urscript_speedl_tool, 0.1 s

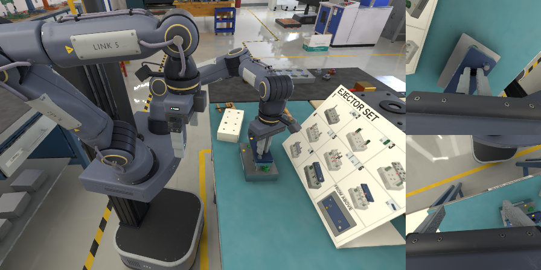R -44 309 393, 0 100 0, 22 0 97, 110. L 189 481 527, 0 100 1, -89 0 -46, 12. Base. Camera 589, -1 62 79, 100 2 0

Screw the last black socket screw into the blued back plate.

speedl(in_tool([0.000, 0.000, 0.000, 0.00, 0.00, 0.00]), a=5) # right
rq_move(0) # right
speedl(in_tool([0.000, 0.000, 0.000, 0.00, 0.00, 0.00]), a=5) # left
rq_move(193) # left
set_base([0.000, 0.000, 0.00])
